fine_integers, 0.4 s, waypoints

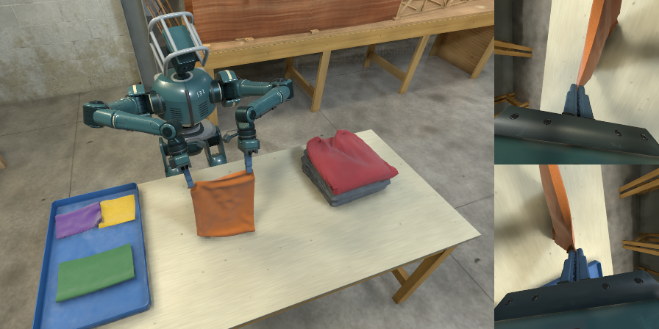R 572 -90 1128, 47 10 -88, 88 -1 47, 2. L 573 135 1128, 46 -10 -88, -89 0 -46, 2. Base. Camera 1325 -137 1938, -67 24 -70, 33 94 0
57196,-9006,112791,19711,20005,5961,219,57303,13484,112756,-19590,20173,-5925,192,0,0,0

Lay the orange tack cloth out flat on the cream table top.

49171,-8868,110390,20219,20182,4290,258,49189,13379,110397,-20126,20302,-4277,0,1,2,1
